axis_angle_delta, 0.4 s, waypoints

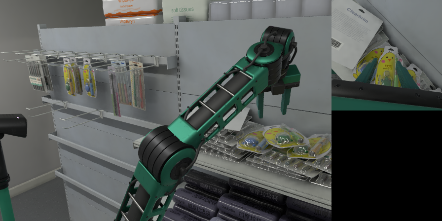R 760 -293 157, 48 22 -85, 60 -79 14, 61. Camera -167 -676 464, 71 64 -29, 66 -75 -6

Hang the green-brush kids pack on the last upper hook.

position: 2.9 -4.7 -1.1; rotation: -0.73 0.68 0.07 5.8; gripper: 6.8
